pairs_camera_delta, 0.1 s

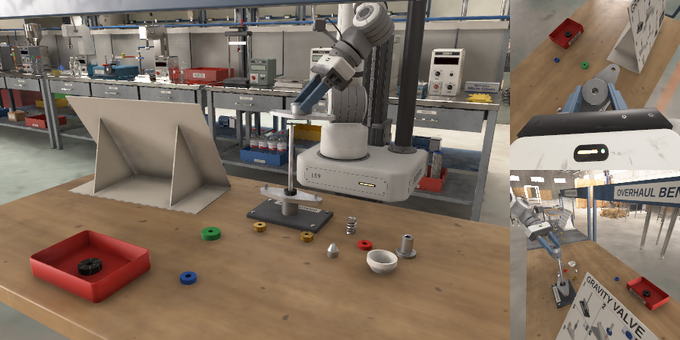R 103 -144 908, -66 74 13, -17 -31 94, 47. Base. Camera 420, -1 -95 -31

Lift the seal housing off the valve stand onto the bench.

position x=+31 y=+0 z=-6 rotation rx=-0.1 ry=-0.1 rz=+0.0 grip=-8 | base forward=+0 left=+0 turn_left=+0.0
